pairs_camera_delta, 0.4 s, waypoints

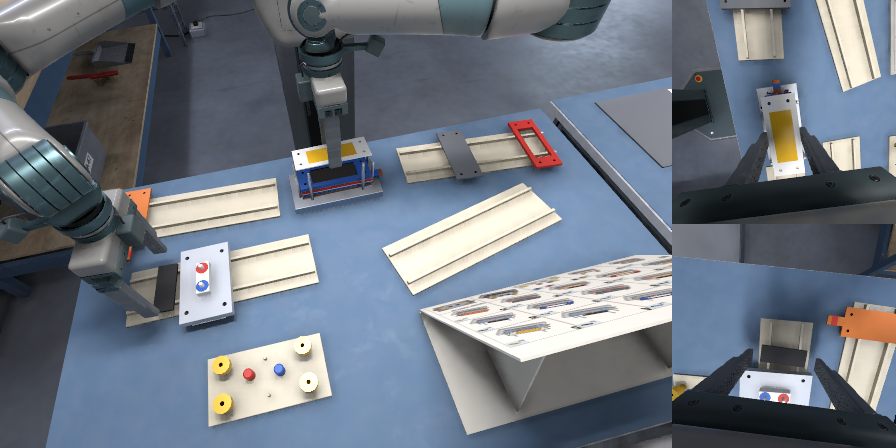R -319 94 618, 5 57 82, -17 -81 57, 112. L -9 -145 693, 7 62 78, 22 75 -62, 57. Base. Camera 603, -5 -57 -82

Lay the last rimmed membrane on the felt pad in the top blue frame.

R: position x=+2 y=-1 z=+0 | L: position x=+2 y=+0 z=+1 grip=-8 | base forward=+0 left=+0 turn_left=+0.0
